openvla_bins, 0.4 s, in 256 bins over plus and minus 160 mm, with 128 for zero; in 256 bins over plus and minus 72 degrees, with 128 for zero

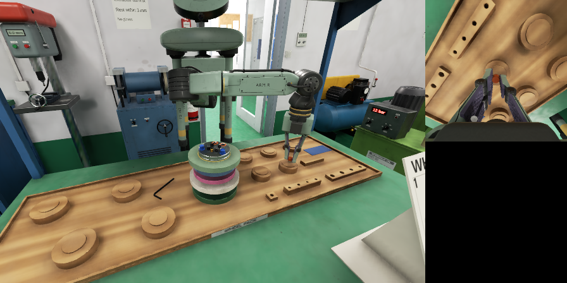R 273 47 670, 1 89 46, -89 -20 40, 13. Base. Camera 418, -1 -89 -45

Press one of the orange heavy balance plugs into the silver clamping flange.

107 107 109 128 103 115 0 128 128 128
